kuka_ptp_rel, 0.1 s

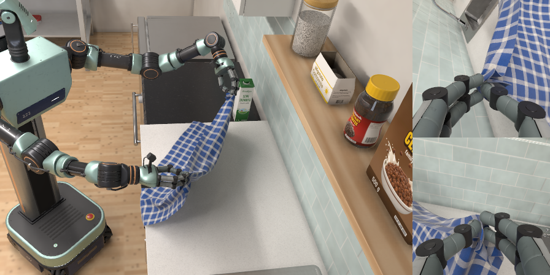R joints 71 -8 42 54 -53 26, 836 19 1196, 65 74 -18, 76 -61 21, 0, tips 0 -9 146, 12 6 147, -12 7 148. L joints 67 44 54 69 -87 -16, 702 506 1197, 74 -44 -50, -63 -21 -75, 0, tips 0 8 147, 12 -5 147, -12 -4 148. Torso joints 672. Camera 1348 -702 2194, -38 62 -68, 80 59 9

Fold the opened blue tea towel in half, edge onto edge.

R: PTP_REL {A1 -0.93, A2 -0.37, A3 1.06, A4 -1.32, A5 0.81, A6 0.95}
L: PTP_REL {A1 -0.69, A2 -0.03, A3 0.50, A4 -0.49, A5 0.75, A6 -0.10}
